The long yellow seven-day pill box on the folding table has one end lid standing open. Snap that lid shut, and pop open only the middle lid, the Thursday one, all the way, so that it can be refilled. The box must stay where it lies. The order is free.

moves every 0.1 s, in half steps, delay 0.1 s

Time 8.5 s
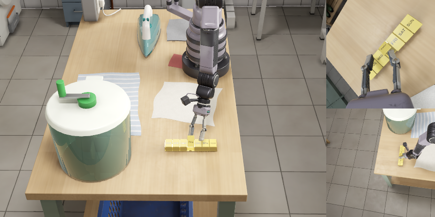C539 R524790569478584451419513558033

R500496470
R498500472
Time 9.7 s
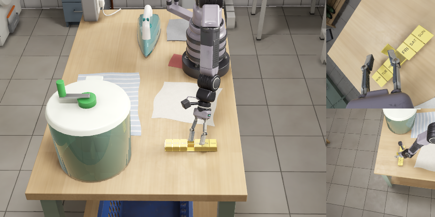C539 R524786562478584451419513558033

R498438536500502500540
R499436534500502500540
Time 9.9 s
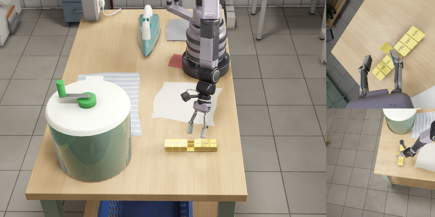C539 R524780565479584451419513558045

R500444530500500500538
R503456524
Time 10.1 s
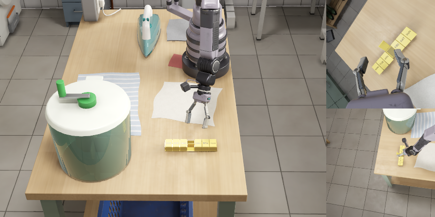C539 R523773569478584451420513558063

R502476513
hold
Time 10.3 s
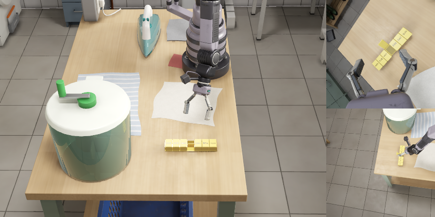C539 R524768572478584450420513558080

hold
hold
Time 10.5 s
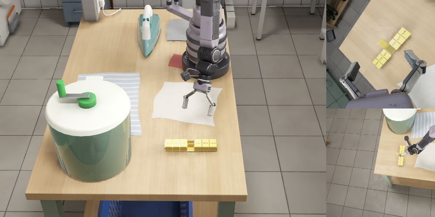C539 R524767572478584451420513558092

hold
hold
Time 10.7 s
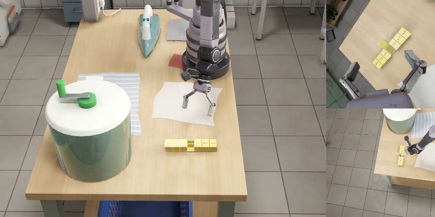C539 R524767572478584451420513558092

hold
hold
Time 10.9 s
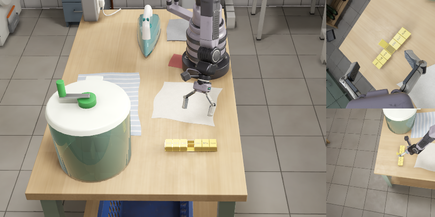C539 R524767572478584451420513558092

hold
hold
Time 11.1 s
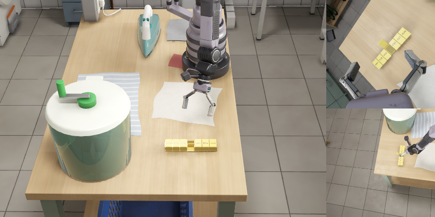C539 R524767572478584451420513558092

hold
